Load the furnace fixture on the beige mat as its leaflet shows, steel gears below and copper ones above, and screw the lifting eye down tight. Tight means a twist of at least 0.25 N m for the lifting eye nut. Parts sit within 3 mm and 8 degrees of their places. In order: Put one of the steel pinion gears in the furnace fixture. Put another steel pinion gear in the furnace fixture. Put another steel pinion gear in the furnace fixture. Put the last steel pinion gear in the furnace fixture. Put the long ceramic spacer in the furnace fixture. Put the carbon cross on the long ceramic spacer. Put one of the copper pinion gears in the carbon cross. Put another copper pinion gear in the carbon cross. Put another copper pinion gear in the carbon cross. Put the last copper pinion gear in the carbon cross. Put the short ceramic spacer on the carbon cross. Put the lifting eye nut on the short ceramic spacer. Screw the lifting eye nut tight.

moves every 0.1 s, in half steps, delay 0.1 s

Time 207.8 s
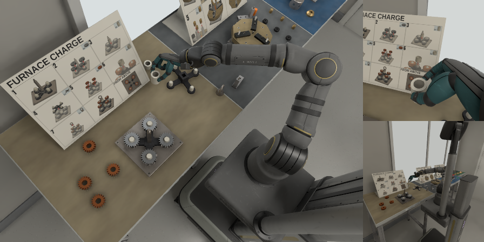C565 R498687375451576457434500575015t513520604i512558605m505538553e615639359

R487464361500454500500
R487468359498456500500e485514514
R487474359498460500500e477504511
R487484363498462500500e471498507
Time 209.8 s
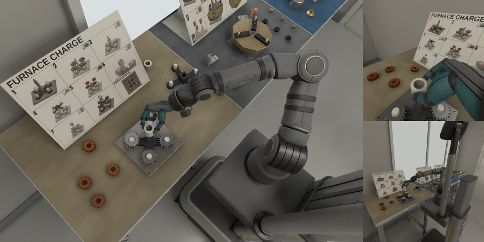C565 R495692329474575439408500539015t512520604i512558605m505538553e607643363

R500592502
R502576502
R502558500
R502540500
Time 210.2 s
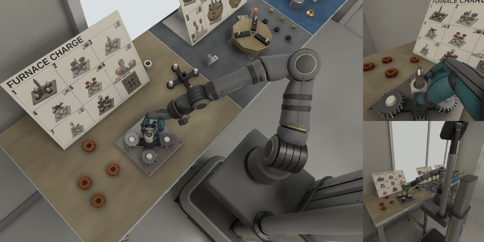C565 R494707329474575439408500539015t512520604i512558605m505538553e602643364

R500526500
hold
R500506502
hold
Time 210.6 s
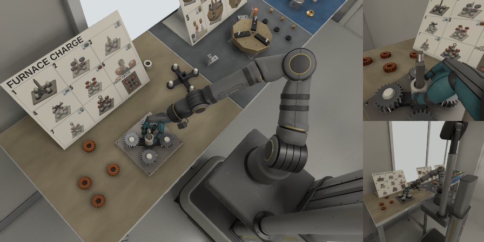C565 R494712329474575439408500539015t512520604i512558605m505538553e599642363

hold
Rt501510498i502490498
Rt500504499i501497499
Rt500499500i500501500
Ri499501500
Rt499498500i499501500
Rt500498500i500502500
Rt500494500i500506500m500500501
Rt500493500i500507500m500499505
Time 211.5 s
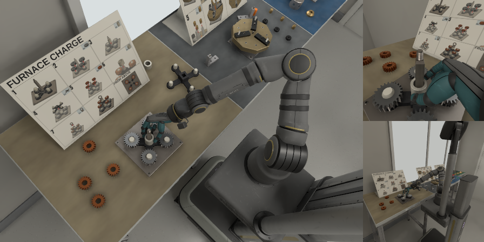C565 R495712329474575439408500539019t512517605i512561605m505538553e599642363

Ri500505500m500500505
Rm500500505
Rt500499500m500500505
hold
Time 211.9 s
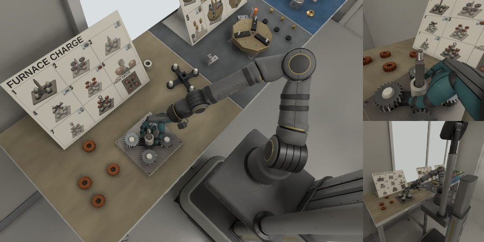C565 R495712329474575439408500539028t512511605i512567605m505537559e599641363

hold
hold
R500498502
R503494506
R505488513
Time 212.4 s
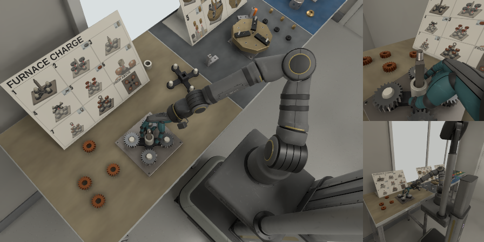C565 R495712329474575439408500539029t512511605i512567605m505537562e599642363

R516476534
R531466559500502500500e575562522
R546464590502510500500
R560466610502518500500
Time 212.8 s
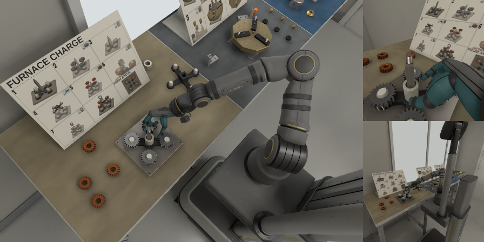C565 R497709335474575439408500540029t512511605i512567605m505537562e605647366

R568476621502524498500
R572484627502530498500
R572490629502532498500e581516471
R575496631504534498500
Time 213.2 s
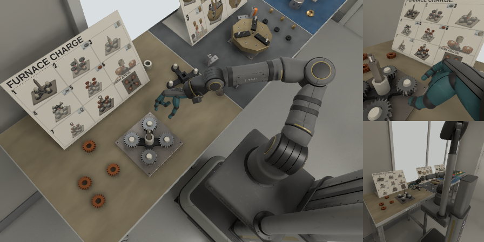C565 R508705356466576445416500554029t512511605i512567605m505537562e624654364

R574500629504536498500
R574502629504536498500
R573504631504536498500
R573506631504536498500e534502476
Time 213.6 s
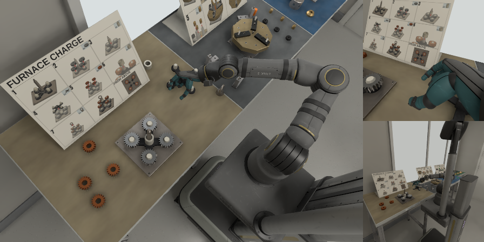C565 R518705374457577453426500567029t512511605i512567605m505537562e632655360

R571510631502534496500
R568514627502532496500
R557522613502526498500
R544528594502520498500
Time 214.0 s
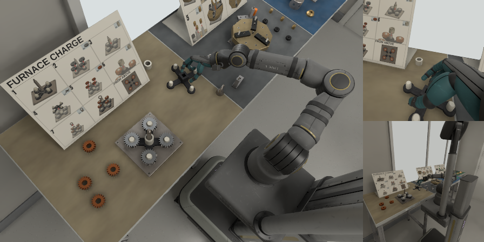C565 R528707395451578462439500579029t512511605i512567605m505537562e637657357

R527524561
hold
R504506514
hold
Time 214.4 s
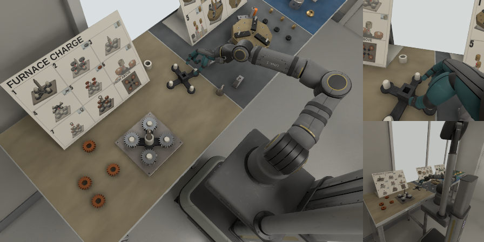C565 R533710405449579465444500583029t512511605i512567605m505537562e637661358

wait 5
R498500500
hold
hold
R485518492t501503500i501498500
R472536483500502500500t501507499i501493499m500500499
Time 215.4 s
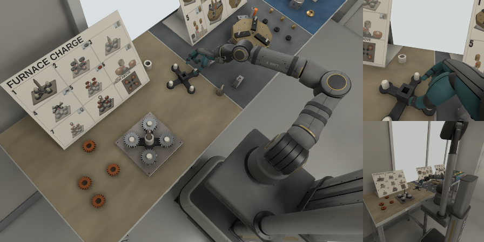C565 R532710405449579466444500583028t512511605i512567605m505537562e637661358

R461552476t500502500i500498500m500500501
R461554474e467478516
R472540481m500500501e473484513
Re485486506
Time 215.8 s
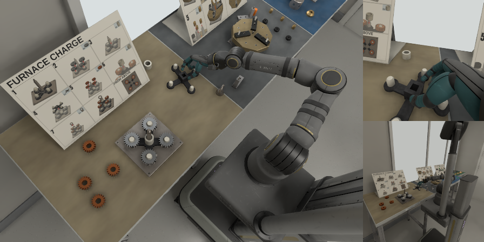C565 R527718402449579466445500584024t513514604i513564605m505537563e633659360

hold
hold
hold
hold
Rt500506500i500495500
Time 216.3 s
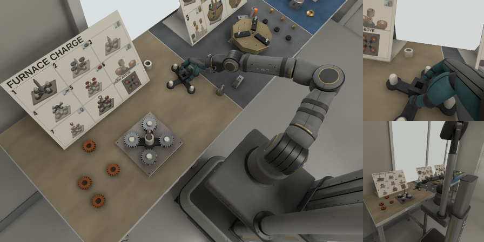C565 R526719401449579466445500584025t513513605i512565605m505537563e631658361

hold
Ri500495500
Rt500505500i500495500
Rt500503499i500497499
Rt501510498i502490498m500500498
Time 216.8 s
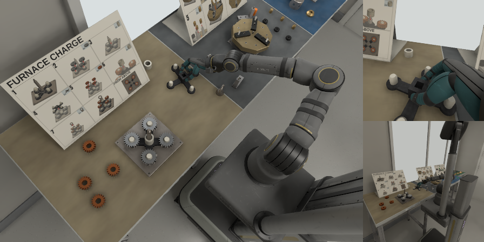C565 R526720401449579466445500584016t513519604i513559605m505537562e631658361

Rt501517495i502484495m500500497
Rt502519495i503482495
R498482496500498500500i502481495m500500497
R493450487500494500500
R483418470500484502500t502519495m500500497
R472398447500474500500
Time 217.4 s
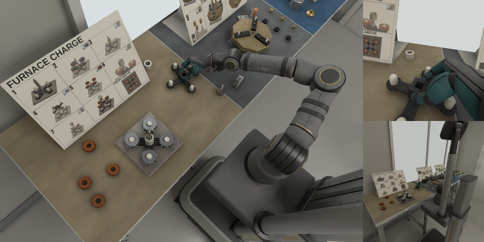C565 R525716400449579465444500583015t513520604i512558605m505537558e632657361

R462396424500462500500
R454402406500454500500m500500498e493504507
R450414395500450500500
R448426391500448502500
